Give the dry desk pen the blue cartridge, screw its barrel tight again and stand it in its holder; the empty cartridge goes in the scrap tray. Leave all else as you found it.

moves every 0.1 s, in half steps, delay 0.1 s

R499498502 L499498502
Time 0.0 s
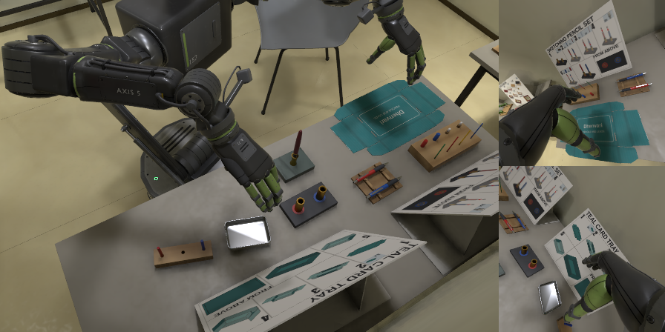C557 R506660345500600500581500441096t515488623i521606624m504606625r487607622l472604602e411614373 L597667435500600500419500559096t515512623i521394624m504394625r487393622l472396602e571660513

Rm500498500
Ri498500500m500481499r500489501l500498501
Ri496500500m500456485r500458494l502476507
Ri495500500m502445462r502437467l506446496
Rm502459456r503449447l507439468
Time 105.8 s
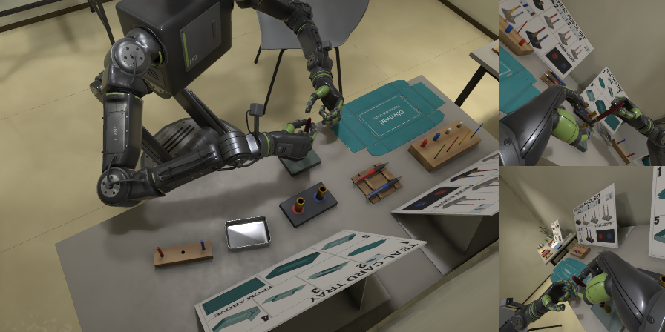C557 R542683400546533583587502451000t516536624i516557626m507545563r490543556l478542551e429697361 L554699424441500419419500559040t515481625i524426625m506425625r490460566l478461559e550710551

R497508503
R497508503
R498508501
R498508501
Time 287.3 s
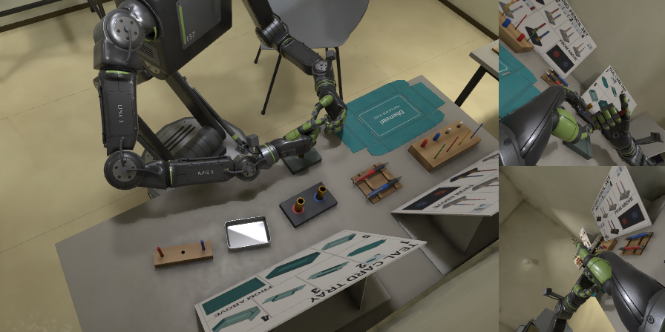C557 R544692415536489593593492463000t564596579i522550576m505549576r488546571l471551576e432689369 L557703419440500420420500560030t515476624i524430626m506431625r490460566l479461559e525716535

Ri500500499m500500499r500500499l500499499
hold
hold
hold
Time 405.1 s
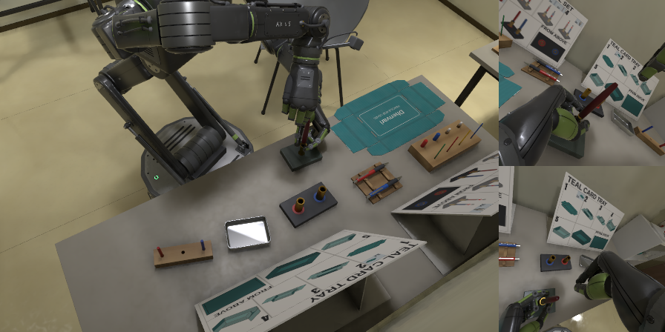C557 R537673397500600500488500401000t515539625i517550625m507544574r490540566l479539559e476602388 L543708403443531424420500560007t514469623i516438624m507457566r490459559l478460553e528715525

L498498499t501503501r500500503l500500502
L496498499t500502501m500500502r500500502
Lm500500502r500500502l500500502
Lr500500502l500500502
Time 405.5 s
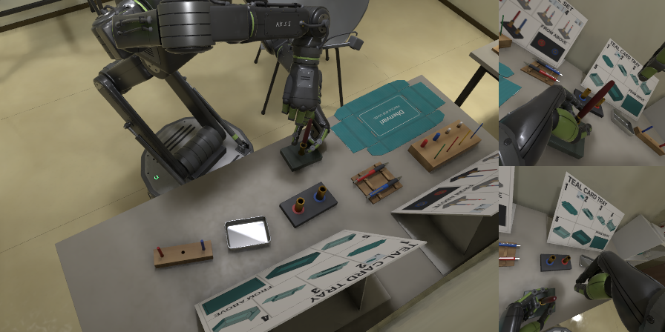C557 R537673397500600500489500401000t515539625i517550625m507544575r490540566l479539559e476602388 L543708403443531424420500560015t515475624i515432625m507457571r490459564l478460557e528715525

Li500499500m499500502
Lm499500502r500500501
hold
L501498502i500501500l501501501
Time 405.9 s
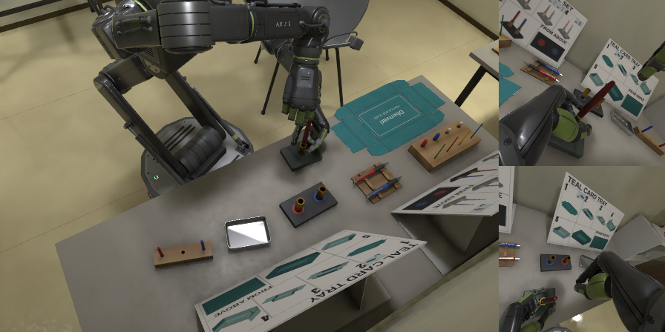C557 R537673397500600500489500401000t515539625i517550625m507544575r490540566l479539559e476602388 L542708403443531424420500560016t515475625i515431626m506457573r490459566l478460559e528715525

L501498504i500501500
L504498507
L505498511
L508498512501500498500
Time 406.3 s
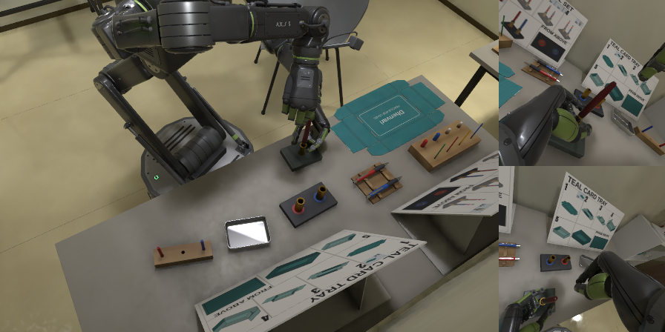C557 R537673397500600500489500401000t515539625i517550625m507544575r490540566l479539559e476602388 L543708404443531424420500560016t515475625i515431626m506457574r490460566l479461560e528715525

L508498512505500497500
L508496512509500494500
L507498511510500491500
L507502511512500491500
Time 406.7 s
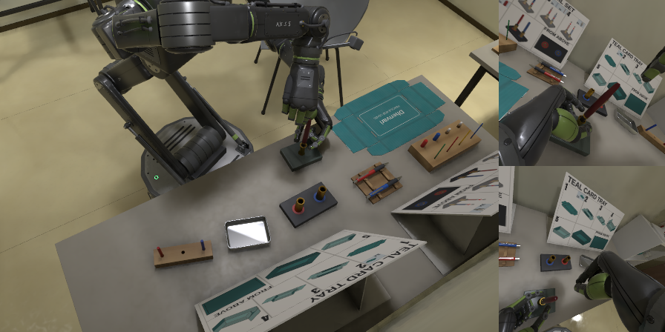C557 R537673397500600500489500401000t515539625i517550625m507544575r490540566l479539559e476602388 L545708406444535425420500559016t515475625i515431626m506457574r490460566l479461560e530714527

L505504509512500491500
L504504507512500492500
L502506506511500493500
L501506504507500494500
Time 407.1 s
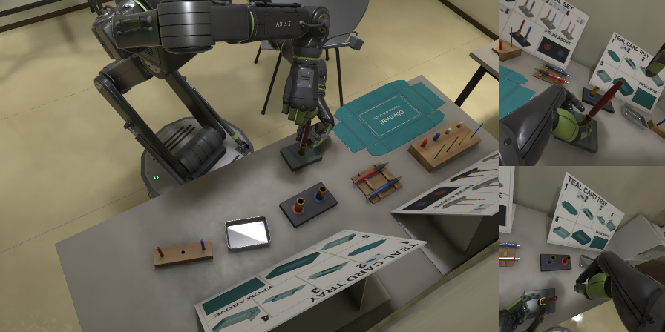C557 R537673397500600500489500401000t515539625i517550625m507544575r490540566l479539559e476602388 L547710408447545428420500559016t515475625i515431626m506457574r490460566l479461560e532713527

L499506504505500497500
hold
hold
hold
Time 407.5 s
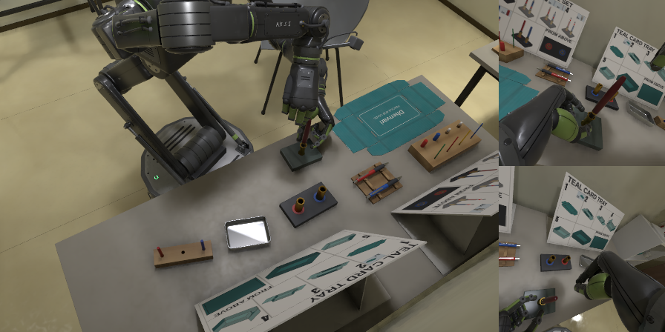C557 R537673397500600500489500401000t515539625i517550625m507544575r490540566l479539559e476602388 L547712409448550430419499559016t515475625i515431626m506457574r490460566l479461560e532712528

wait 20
Lt500494500i500506500
L498498499
L497500497t500494500i500506500
L494500493t500495500i500506500
L492498494t500499499i500503499
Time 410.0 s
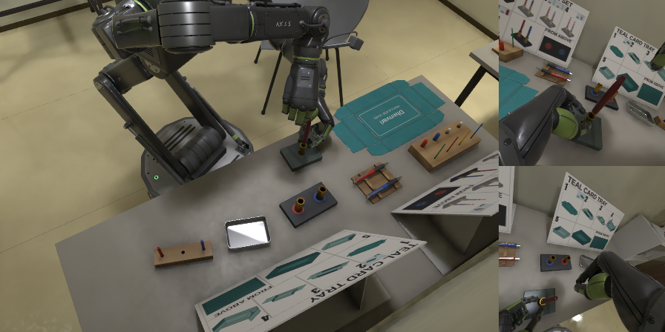C557 R537673397500600500489500401000t515539625i517551625m507544575r490540566l479539559e476602388 L547712409448550430420499559007t515469625i515437626m506457574r490460566l479461560e532712527

L492498492t500493498i501508498m500499500r500500499l500500499
L492498492t500498499i500503499r500501500l500499500
L491498490t501493498i501508498m500500499r500500499l500500499
L489498489t502487497i502513496m500500497r500500497l500500497
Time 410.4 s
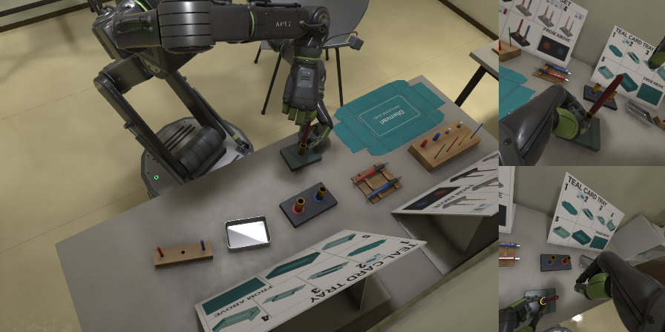C557 R538673397500600500489500401000t515539625i517551625m507544575r490540566l479539559e476602388 L546712407448550430419500559002t515466624i516441625m506456574r490460566l479461559e531713526

L489498489t502484495i503517494
L491496488i502515494m500500497r500500497l501499497
L491496490t501495498i501505498m500500497r500500497l501499498
L491496490t501501501i500499501m500500497l501499498
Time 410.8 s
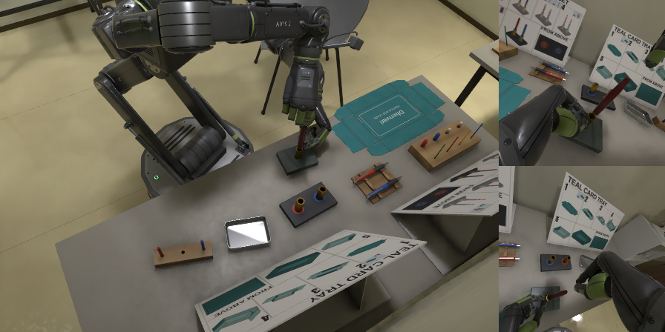C557 R537673397500600500489500401000t515539625i517551625m507544575r490540566l479539559e476602388 L544712405448550430419500559000t515458622i517450623m506456570r490460562l479460556e531713523

L489498491t501502501i500498501m500500497r500500497l500500498
Ri500499500 L489500491m500500497r500499498l500499498
L489500489
Rt501510497i501494498m500500499 L489498489t501501501m501500500l500500501
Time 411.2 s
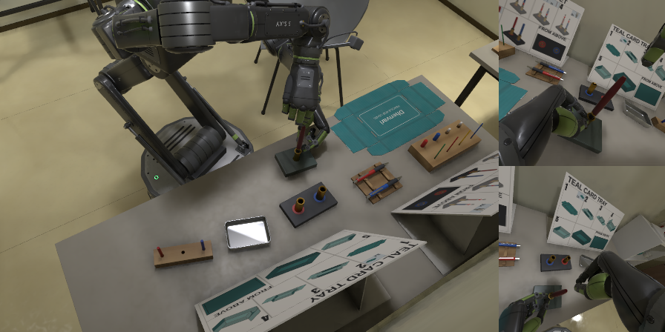C557 R537673397500600500489500401000t515540625i517551626m507544575r490540566l479539559e476602388 L543712403448550430419500559000t514460623i517448624m506456566r490459559l479459553e530714522

Rt501513496i501489496m500500497r500500497l500500497 L489498489t501502501i500499501m500500502r500499501
L489498489t501503501i499496501m500500503r500500502l500501502
Ri502489496m500500497r500500497 L489496491i499498501m500500503r500500503l500501502
Ri502490497m500500497r500500497l501501498 L490498492m500500503l500501502
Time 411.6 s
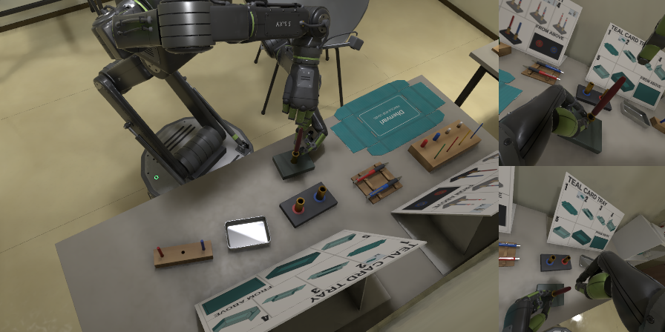C557 R537673397500600500489500401000t514542625i516552626m507544572r490540563l479539557e476602388 L541712401448550430420500559000t514461623i517446625m506456568r490459561l478460555e529714519

Rt502510497m500500497r500500497l501501498 L492500492i500498500r500500502l501500502
Rm500500497r500500497l500500498 L494500491i500500501m500500502r500500502
Rt501506498i500495498m500500497r500501498l500501498 L494498493l500500502
Rt501502499i499500500m500500501r500501501l500500501 L495498495t501501500i500499500m500500501
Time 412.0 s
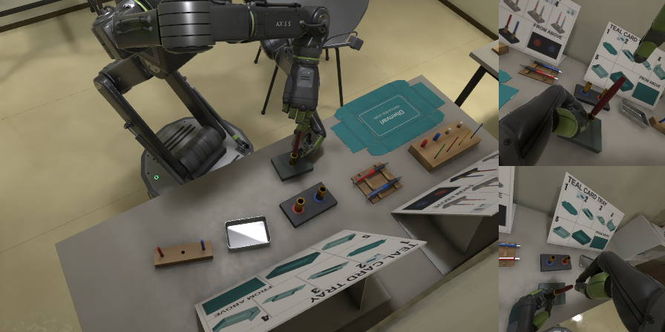C557 R537673397500600500489500401000t514541625i517550625m507544568r490540560l479540554e476602388 L540712399448550430420499559000t514463624i516444626m506456571r490459563l479460557e528715518

Rm500500504r500500504l500499503 Lt501500500i500502499m500500501
Rm500500505r500500505l500499504 Lr500501501
Rt502514496i502489496m500500501r500500501l500500501 Lt501501501i500498500
Ri502488496m500500497r500500497l500501498 Lt501500501i500501500m500500501
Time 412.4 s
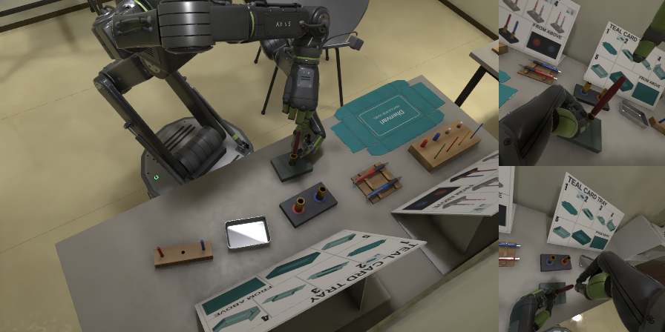C557 R537673397500600500489500401000t514540625i516552626m507544572r490540564l479539557e476602388 L540712399448550430420499559000t514463624i516445625m506456572r490460564l478461558e528715517

Rm500500497r500500498l501500498 Lt501501500i500499500
Rt502509497i501493497m500500499r500500498 Li500499500
Rt501495501i500510502m499498513r499500500
Rt500476503i501532504m498511538r500500501
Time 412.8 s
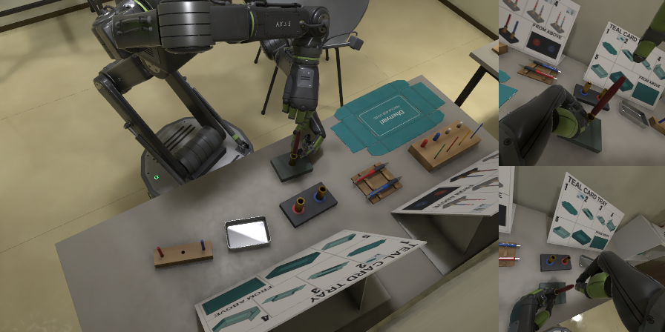C557 R537673397500600500489500401000t514541625i517551625m507544569r490540561l479540555e476602388 L540712399448550430420499559000t514464624i516444625m506456573r490460565l478461558e528715517

Rt499458500i506550500m499541552r500500502l500500502
Rt501455497i504541498m501563540r500500502l500500504
Rt501469496i505523497r500500502
Rt501483496i503512497r500500502
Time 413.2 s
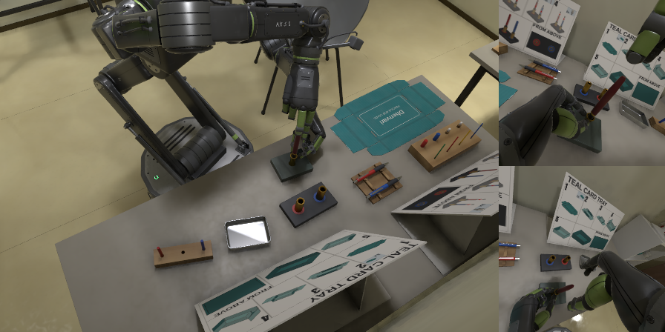C557 R537673397500600500489500401079t514499625i521594628m506591625r490540563l479539558e476602388 L540712399448550430420499559000t514464624i516443625m506456573r490460565l478461558e528715517

Rt500493498i503510497m500508499r500500502
Rm500503500r500500502
R496500501t500515501i501492499m500487500 Lt501501501i499499500
R496506501t500517502m500487501 L498498501496500501500t501504501i499496500r500500501l501500501
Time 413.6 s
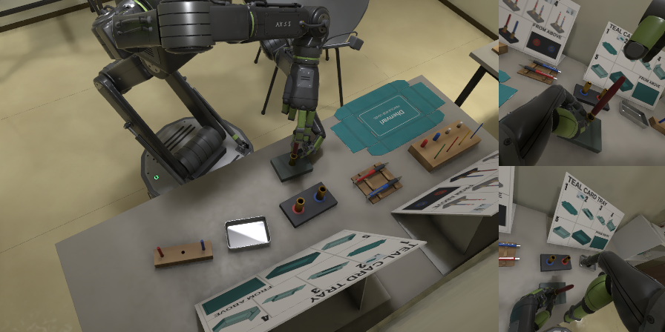C557 R537673397500600500489500401096t515488623i524602626m506606625r490540566l479540559e476602388 L540712399448550430420499559000t514464624i516443625m506456573r490460565l478461558e528715517

R496512499t500515501i500490500m500488500 L498496501495500503500t501507501i499493500m500500501
R494516500t500512500i500490500m500488500 L501496502495500503500t501507500i499493500
R494518500t500511500i500488500m500488500 L501494502493500504500
R496520501t500512500i500490500m500488500 L499494502491500506500
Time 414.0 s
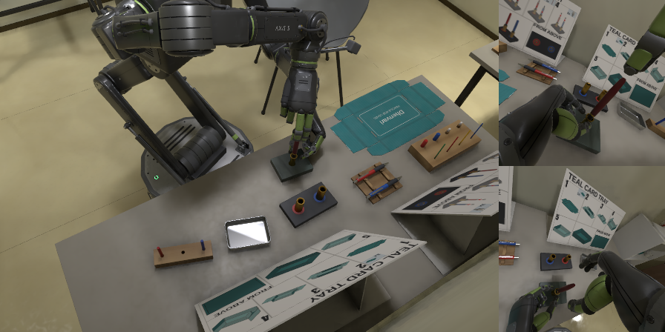C557 R537676396500600500489500401064t515508625i524587626m506587625r490540566l479540559e476603387 L540711399447546429420500559009t515471624i515436625m507456574r490460566l479461559e527715518

R498520501t500511500i500489500m500488500 L498492501489500507500
R498522501t500509500i500489500m500489500 L498492499489500507500
R496522501t500500499i500498499m500498499 L498494499489500507500
R496522501t501506499i499496499m500496499r500500498l500500498 L495496497489500507500
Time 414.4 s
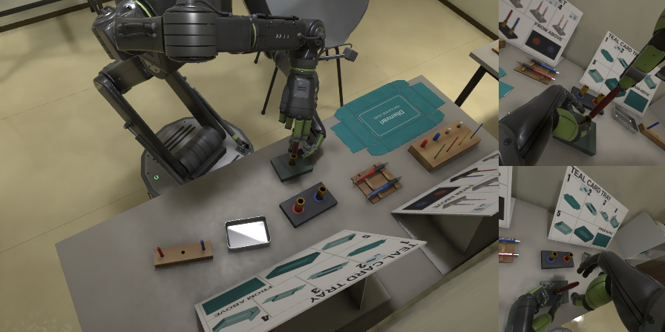C557 R536682396500600500489500401037t515521625i524573626m506573626r490540566l479540559e478605386 L540710399445537425420500560011t515472624i515435625m507456574r490460566l479461559e527715519

R498522501t500500499i500498500m500498500r499500500l500499500 L493496496493500504500
R500520500t500505500i500495500m500495500r500500499l500500499 L492496494495500503500
R501518502t500507499i500494499m500495499r500500497l500500498 L492498494
R501518502t500500501i500499500m500499500r500500501l500500501 L493498496
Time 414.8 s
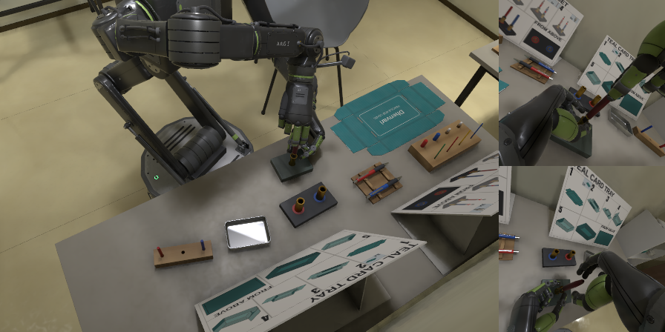C557 R536687396500600500489500401031t515524624i524570625m506570625r490540565l479539558e479608386 L539709397444531424420500559011t515472624i515435625m507456574r490460566l479461559e526716519

R498516501t500498501m500501501e504522491 L495498497
R498512501r500500502l500500502 L495498497
R498508501t500499500r500500501e502518491
Ri500501500m500501500
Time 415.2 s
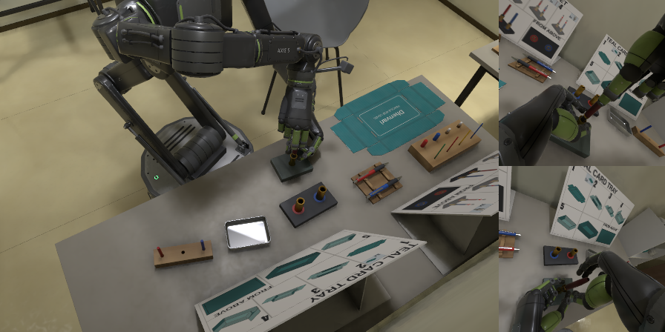C557 R537690396500600500489500401031t515523625i524570625m506570626r490540566l479539560e480612385 L538709396444531424420500559011t515472624i515435625m507456574r490460566l479461559e525717518

hold
hold
hold
L499496504
L500496506
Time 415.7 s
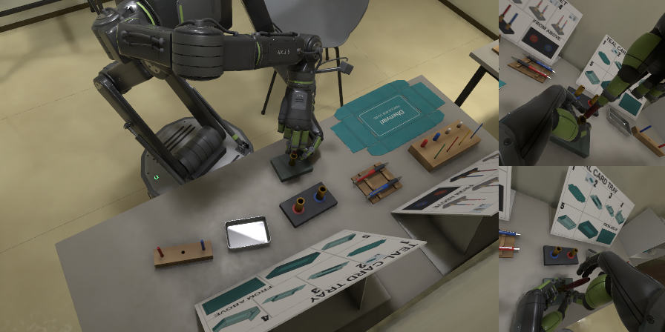C557 R537691396500600500489500401032t515523624i524570625m506571626r490540566l479539560e480613384 L538709397444531424420500559011t515472624i515435625m507456574r490460566l479461559e525717518

L502496506
hold
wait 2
Lt500495500i500505500
hold
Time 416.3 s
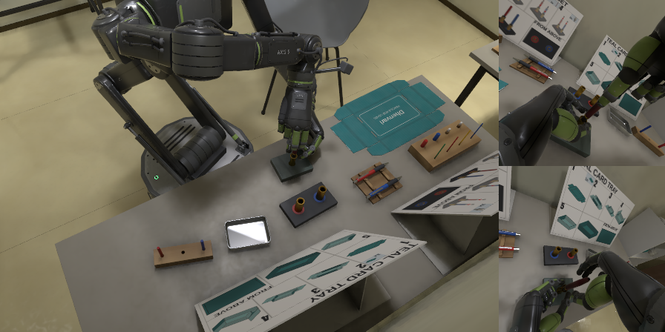C557 R537691396500600500489500401032t515523624i524570625m506571626r490540566l479539560e480613384 L538709397444531424420500559011t515472624i515435625m507456574r490460566l479461559e525716519

Lt500495500
Lt500496500i500505500
Lt500496500i500505500
Lt500496500i500505500
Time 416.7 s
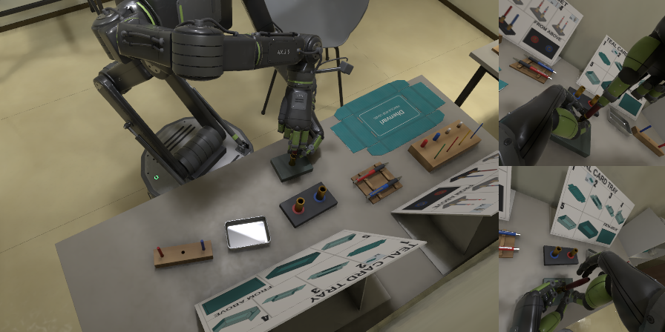C557 R537691396500600500489500401032t515523624i524570625m506571626r490540566l479539560e480613384 L538709397444531424420500559003t515466624i516441626m507456574r490460566l479461559e525716519

Lt500499499i500502499
Lt501495498i501506498m500500499r500500499l500500499
Lt501490497i502510496m500500497r500500497l500500497
Lt501490497
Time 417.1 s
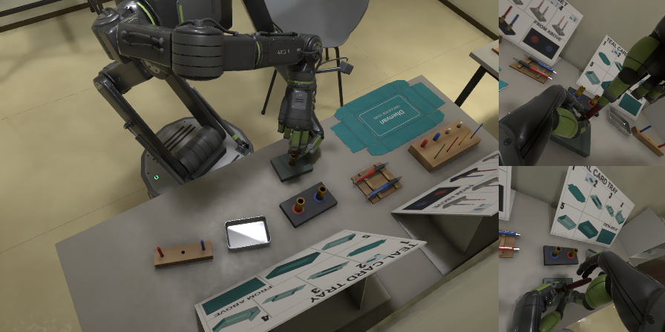C557 R537691396500600500489500401032t515523624i524570625m506571626r490540566l479539560e480613384 L538709397444531424420500559001t515466624i516443626m507456574r490460566l479461559e525716519

Lt501490497m500500497r500500497
Lm500500497r500500497l501500498
Lm500500497l501499498
L498498501m500500497r500500497l500499498
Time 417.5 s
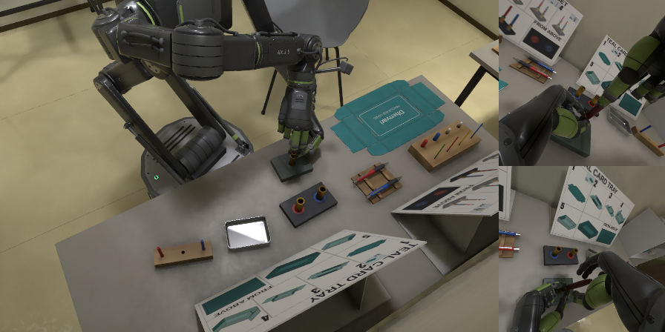C557 R537691396500600500489500401032t515523624i524570625m506571626r490540566l479539560e480613384 L538709397444531424420500559000t515465624i516444625m507456570r490460562l479460556e525716519

Lm500500497r500500497l500500498
hold
Lm500500497r500499498l500499498
Rt500505500i500496500m500494500 Lt501488496i501511496m500500497l500499498
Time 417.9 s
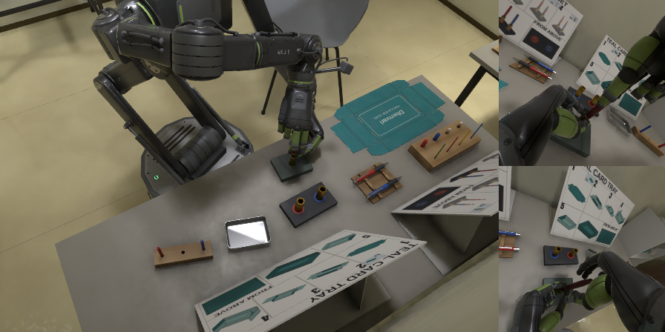C557 R537691396500600500489500401032t515523624i524570625m506571626r490540566l479539560e480613384 L538709397444531424420500559000t515464624i516444625m507456567r491460559l479460553e525716519

L499498498t502488496
Rt500505500i500496500m500494500 Li502511496m500499498r499499499l500499499
Rt500504500i500495500m500494500
Rt500504500m500494500 Lt501488496r499499499
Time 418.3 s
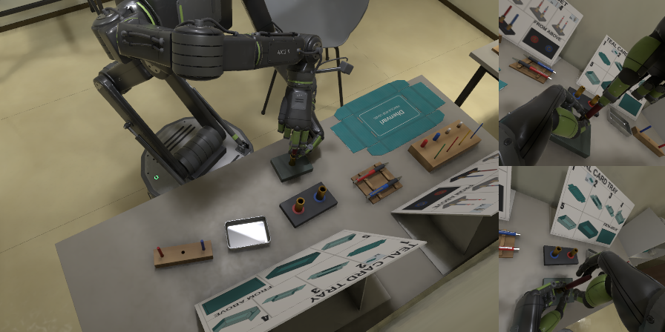C557 R537691396500600500489500401023t515528624i524567625m506565626r490540566l479539560e480613384 L538709397444531424420500559000t515464624i516444625m507455564r490459557l479459551e525716519

Rt500504500i500495500m500494499
Rt500504500i500495500m500494499
Rt500504500i500495500m500494500 Lr500498499
Rt500504500i500495500m500499500
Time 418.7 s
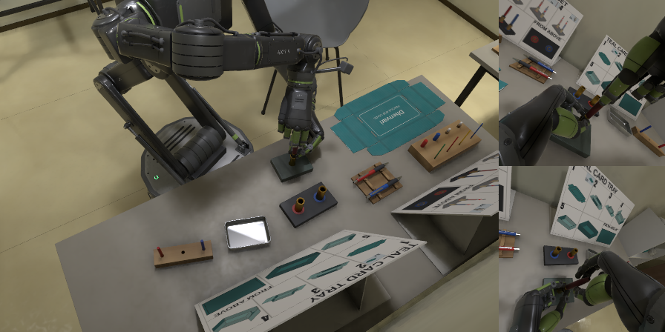C557 R537690396500600500489500401012t515533624i524561625m506558625r490540566l479539560e480613384 L538709397444531424420500559000t515464624i516444625m507455563r490458556l478458551e525716519

Rt500505500i500495500m500501500 Lt501490497i501509497r500499500
Rt500501500i500499500m500498499 Lt500496499i500504499r500501500
Rt500505498i499498499m500494498r500500499l500500499 Lt500501500i500499500
Rt501509497i499496498m499492497r500500497l501500497 Lt500503500i500497500r500501500
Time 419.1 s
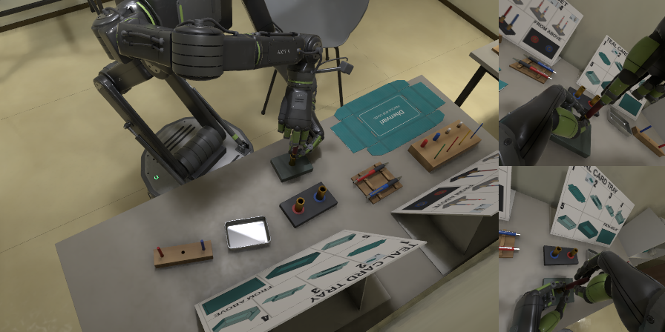C557 R537690396500600500489500401007t515535625i524558626m507557626r490540566l479539560e480613384 L538709397444531424420500559000t515465624i516444625m507455563r490457556l478458551e525716519

Rm499494498 Lt500503500i500497500
Ri499495498r500500497
Rt501509497r500500497l501500498
Rl500500498 Li499498500m500502503r500501504l500502502
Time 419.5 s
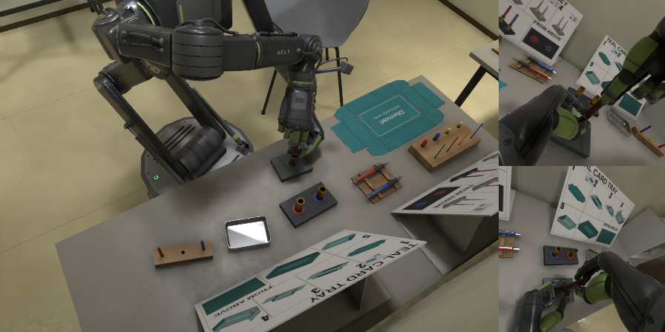C557 R537691396500600500489500401005t515536624i524557625m506554625r490540563l479539557e480613384 L538709397444531424420500559005t515468624i516441625m507455563r490458556l478458551e525716519

Rt500509497r500500497l500500498 Li499497500m500501503l500501503
Rr500500497l500500498 L500498500m500501507r500502504l501502506
Lr500501505l500500504
Rr500501497l500501498 Ll500500502
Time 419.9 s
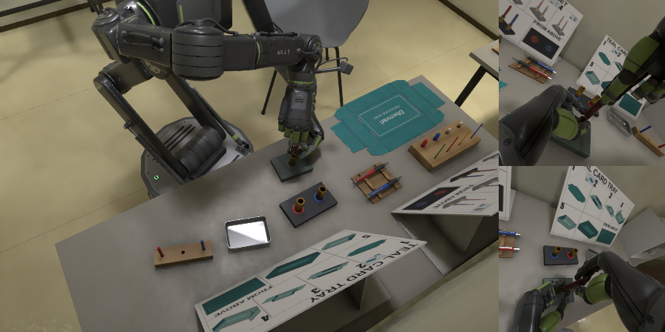C557 R537691396500600500489500401004t515536624i524557625m506554625r490540560l479539554e480613384 L538709397444531424420500559006t515468624i515438625m507456567r490459560l478460554e525716519

Lm499500502r500499503l500500502
Lm499500502r500500502
Rr500501499l500501499 Lm500500502
Lt500496500i501505500m500500503r500500502l501501502
L498498501
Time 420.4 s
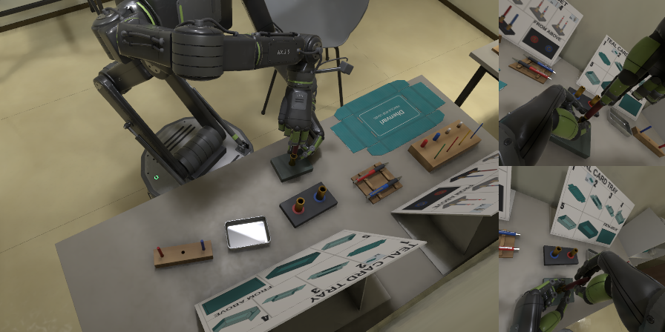C557 R537691396500600500489500401004t515536624i524557625m506554625r490541557l479541552e480613384 L538709397444531424420500559006t515468624i515437626m506457572r490460565l478460558e525716519

Rr499501499l500501499 L496498501t500496500i501506500
Lt500501500i500505500
hold
Lt500495498i500505498r500500499l500500499
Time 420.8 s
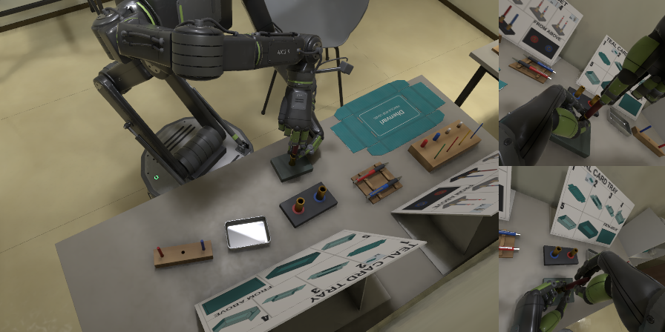C557 R537691396500600500489500401004t515536624i524557625m506554625r490542556l478542551e480613384 L538709397444531424420500559002t515466625i516443626m506457574r490460566l479461560e525716519

Lt501489497i502508496m500500497r500500497l500500498
Lt501486496i502511495l500500497
L498496501m500500497r500500497
Lt500491498i501509497m500500497r500500497l501499497
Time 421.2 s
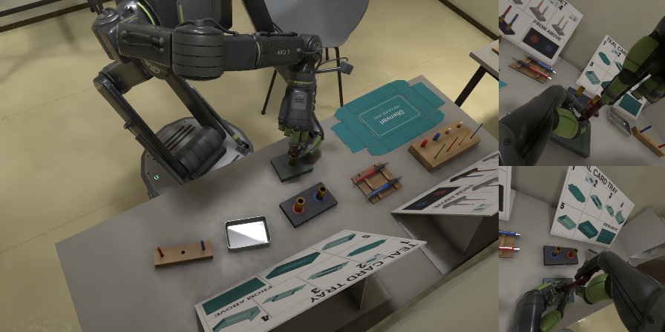C557 R537691396500600500489500401004t515536624i524557625m506554625r490542556l478542551e480613384 L538709397444531424420500559000t515465624i516444625m506456572r490460564l479461558e525716519

Lt500495499i501506498m500500497r500500497
R498498501500498500500 Lt501496499i501505499m500500497r500500497l500499498
R499498502500490500500 L498498501m500500497r500499498l500500498
R499498502500478500500 Ll500499498
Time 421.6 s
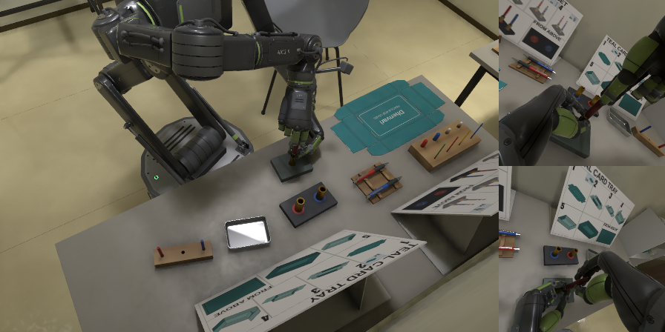C557 R537690396500600500489500401004t515536624i524557625m506554625r490542556l478542551e480613384 L538708397444531424420500559000t515466624i516444625m506456568r490460561l479460555e525716519

R499498502500462500500 Ll500499499
R499498502502450499500
R496498501502444499500i499494498m500497499r500501500
R496498501499438498500e459490470
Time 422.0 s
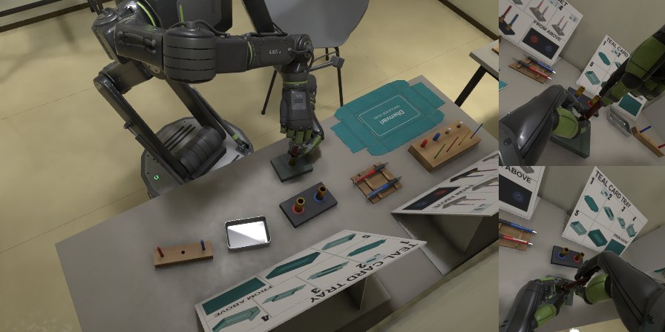C557 R537690397500600500516500401004t515536624i524557625m506554625r490542556l478542551e476612380 L538709397444531424420500559001t515466624i516444626m506456566r490459559l479459553e525716519

R498498501499436498500
R498498501500438500500
R498500501500438500500
R498500501500436500500e450506468
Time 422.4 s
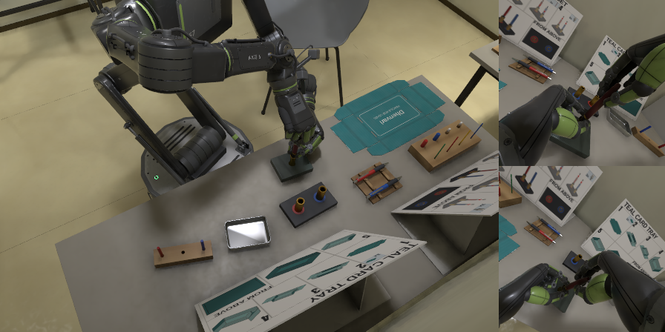C557 R536690397500600500560500420004t515536624i524557625m506554625r490543556l478542551e466611373 L538708397444531424420500559001t515466624i516444626m506456566r490459559l479459553e525716519

R498500501502440499500
R500498500502446499500t500510497i498494498
R500498500500452500500
R500500500499460498500t500509497
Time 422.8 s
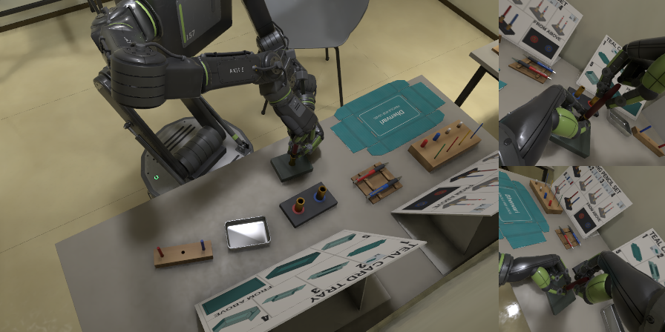C557 R537691397500600500589500454004t515536624i524557625m506554625r490543556l478542551e456613367 L538709397444531424420500559001t515466624i516444626m506456566r490459559l479459553e525716519

R499500502499478498500
R498498501500494500500
Rt500511497i499493498e501494504
Rt500509497i499494498
